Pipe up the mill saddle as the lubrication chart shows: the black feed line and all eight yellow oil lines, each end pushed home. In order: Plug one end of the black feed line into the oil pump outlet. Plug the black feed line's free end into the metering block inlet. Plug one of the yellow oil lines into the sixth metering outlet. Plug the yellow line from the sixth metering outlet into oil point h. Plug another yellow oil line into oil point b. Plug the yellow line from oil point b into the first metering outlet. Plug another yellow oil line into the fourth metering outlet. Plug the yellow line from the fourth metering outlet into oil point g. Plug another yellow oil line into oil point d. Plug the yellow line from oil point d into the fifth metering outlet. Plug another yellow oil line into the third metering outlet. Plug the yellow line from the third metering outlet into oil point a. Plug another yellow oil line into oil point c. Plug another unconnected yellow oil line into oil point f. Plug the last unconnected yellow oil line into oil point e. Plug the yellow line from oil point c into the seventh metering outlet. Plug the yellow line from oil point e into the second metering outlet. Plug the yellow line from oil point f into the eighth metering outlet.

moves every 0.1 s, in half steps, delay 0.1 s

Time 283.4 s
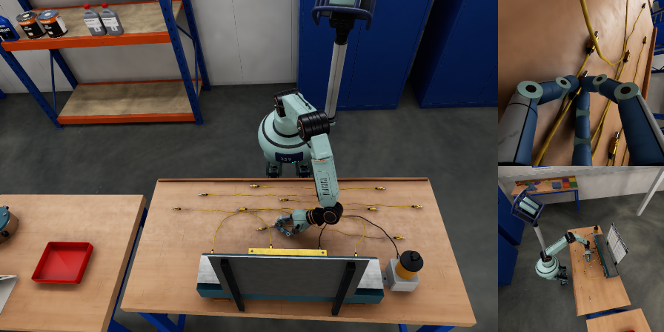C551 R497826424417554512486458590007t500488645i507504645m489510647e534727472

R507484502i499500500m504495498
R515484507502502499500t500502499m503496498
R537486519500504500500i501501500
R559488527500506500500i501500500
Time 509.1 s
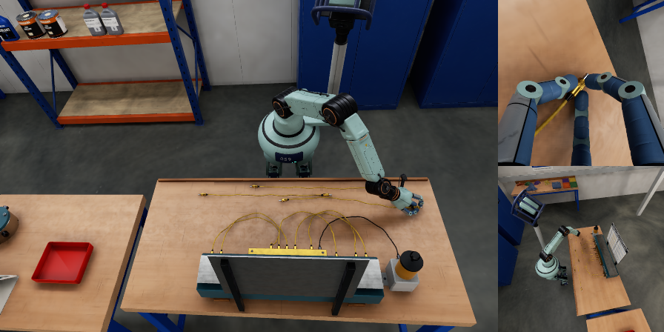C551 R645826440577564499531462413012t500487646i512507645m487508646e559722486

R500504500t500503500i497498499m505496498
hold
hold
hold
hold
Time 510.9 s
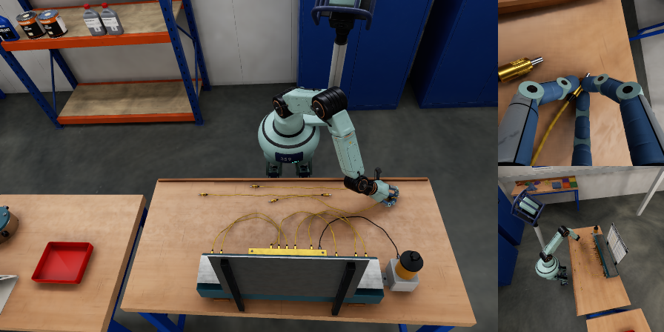C551 R624826453576564511545461419007t500489645i508505644m489509646e549714486

hold
R500498500
R498490501
R493484509499500498500t500501499m502494498
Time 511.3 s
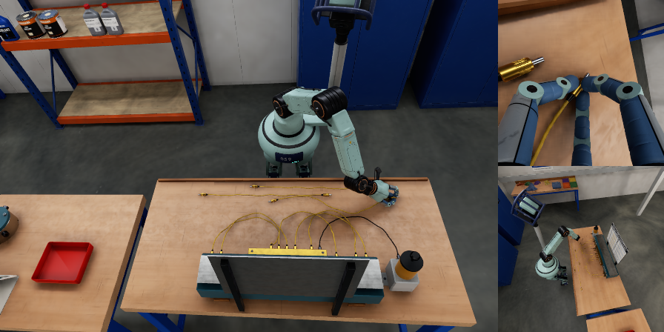C551 R624826454576564511545462419008t500488646i508505644m488509646e549714486

R484480521501500496500i501501501
R466486540503502490500
R450492556502502489500m502496499
R454496555502502489500
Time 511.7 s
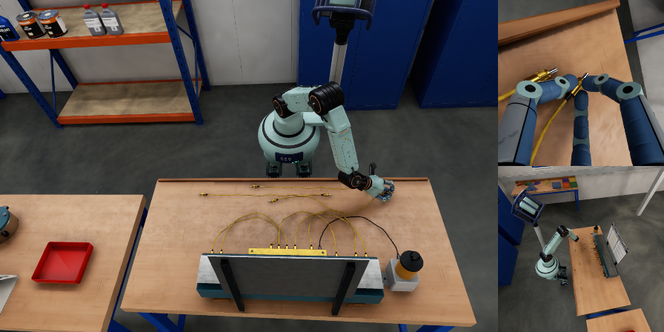C551 R618823460579561511542460418009t500487646i509505644m488507646e546710488

R468498541501502491500
R482504521502500495500m503498498
R496510506m502500499
R500514500
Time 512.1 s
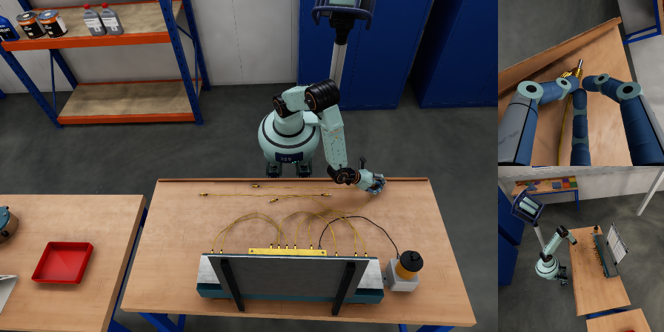C551 R612823467582556511539459418005t500489645i509505645m490504645e542707489

R502512499t500497502i503502502m497503502
R501512497t500499500i499499500m501500500
R501514497t500498501
Rt500494503i501501501m499501501
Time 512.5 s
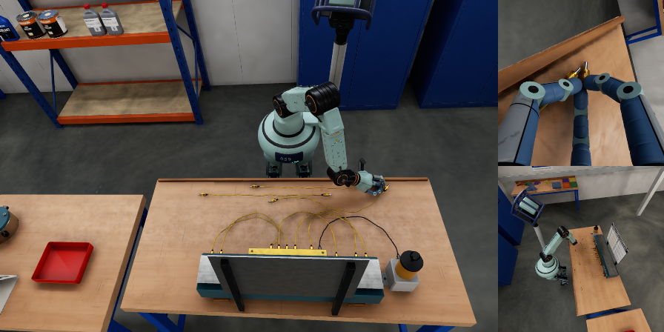C551 R612825467582556511539459418004t500493643i510506645m490506645e543709488

Rt500494504
Rt500493504
Rt500493504
R501502502t500492504
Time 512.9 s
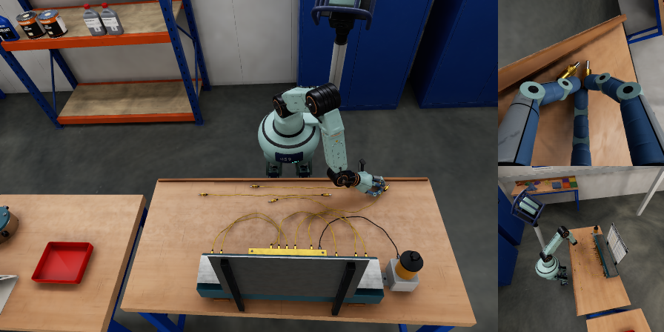C551 R612825467582556511539459418007t500491645i511507646m489507646e543710487

R500494500t500491504
R501480497t500489501i505503500m495503500
R501468491t500496499
R500468487t500500498i504502500
